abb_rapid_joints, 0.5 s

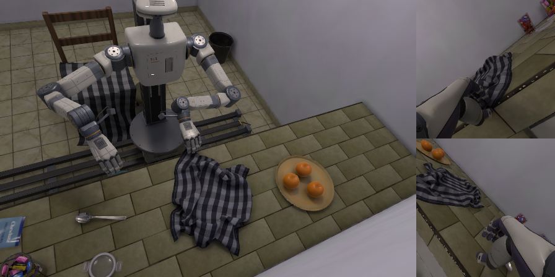R joints 77 65 -54 94 81 -66 6, 625 -355 122, 19 7 -98, 92 33 21, 35, tips 15 22 125, 21 71 125, 4 72 125, -12 72 122, -27 75 109. L joints 67 16 -74 108 6 -92 75, 604 -23 14, 48 -1 -88, -88 1 -48, 10, tips 15 -34 124, 21 -59 126, 4 -59 125, -12 -58 122, -28 -60 110. Torso joints 537. Camera 1170 -318 1044, -48 33 -82, 40 91 13
T_ROB_R: MoveAbsJ [77.3,65.1,-53.7,93.7,80.9,-66.3,6.1], vmax, fine, tool0;
T_ROB_R: g_MoveTo 34.7;
T_ROB_R: Set_thumb [15.0,21.8,124.6];
T_ROB_R: Set_index [21.0,71.5,125.3];
T_ROB_R: Set_middle [4.1,71.6,125.4];
T_ROB_R: Set_ring [-12.4,72.5,121.8];
T_ROB_R: Set_little [-27.1,74.5,109.2];
T_ROB_L: MoveAbsJ [67.3,16.5,-73.8,108.0,6.0,-91.8,74.5], vmax, fine, tool0;
T_ROB_L: g_MoveTo 10.3;
T_ROB_L: Set_thumb [15.1,-34.0,124.4];
T_ROB_L: Set_index [20.9,-59.3,125.5];
T_ROB_L: Set_middle [4.2,-59.4,125.2];
T_ROB_L: Set_ring [-12.3,-58.4,122.1];
T_ROB_L: Set_little [-27.9,-59.8,109.6];
Set_torso [536.7];

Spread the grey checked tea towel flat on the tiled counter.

T_ROB_R: g_MoveTo 34.5;
T_ROB_R: Set_thumb [15.2,22.4,124.9];
T_ROB_R: Set_index [20.9,70.7,125.5];
T_ROB_R: Set_middle [4.1,71.1,124.9];
T_ROB_R: Set_ring [-12.5,73.2,121.7];
T_ROB_R: Set_little [-27.1,74.7,109.2];
T_ROB_L: MoveAbsJ [66.8,16.5,-74.1,108.5,5.6,-92.2,74.8], vmax, fine, tool0;
T_ROB_L: g_MoveTo 0.0;
T_ROB_L: Set_thumb [15.4,-42.2,124.1];
T_ROB_L: Set_index [21.0,-49.1,125.6];
T_ROB_L: Set_middle [4.2,-51.1,125.3];
T_ROB_L: Set_ring [-12.3,-47.6,121.9];
T_ROB_L: Set_little [-27.1,-48.7,108.7];
